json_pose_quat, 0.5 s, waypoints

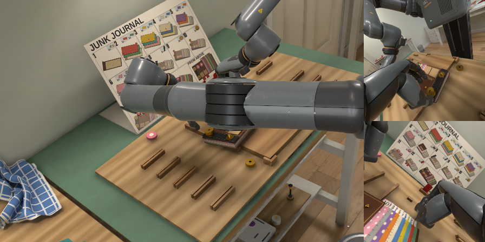R 580 -59 857, 7 -1 -100, 99 -14 7, 0, tips 35 45 86, 23 36 119, 6 43 75, -13 40 67. L 554 123 887, -22 -2 -98, 58 80 -15, 44, tips 17 -16 123, 26 -77 125, 6 -77 125, -13 -40 67. Base. Camera 58 866 1581, 49 -63 -61, -84 -52 -14
{"right": {"position": [0.580, -0.059, 0.857], "rotation": [0.028, 0.753, 0.657, 0.021], "gripper": 0.000, "thumb": [0.035, 0.045, 0.086], "index": [0.023, 0.036, 0.119], "middle": [0.006, 0.043, 0.075], "ring": [-0.013, 0.040, 0.067]}, "left": {"position": [0.554, 0.123, 0.887], "rotation": [0.102, -0.312, -0.944, 0.047], "gripper": 0.044, "thumb": [0.017, -0.016, 0.123], "index": [0.026, -0.077, 0.125], "middle": [0.006, -0.077, 0.125], "ring": [-0.013, -0.040, 0.067]}, "base": [0.000, 0.000, 0.000]}

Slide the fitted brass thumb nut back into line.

{"right": {"position": [0.581, -0.059, 0.855], "rotation": [0.028, 0.755, 0.654, 0.021], "thumb": [0.025, 0.044, 0.083], "index": [0.024, 0.044, 0.123], "ring": [-0.013, 0.040, 0.068]}, "left": {"position": [0.553, 0.124, 0.882], "rotation": [0.101, -0.312, -0.944, 0.046], "gripper": 0.045, "thumb": [0.017, -0.016, 0.124], "index": [0.027, -0.077, 0.124], "ring": [-0.013, -0.040, 0.068]}}
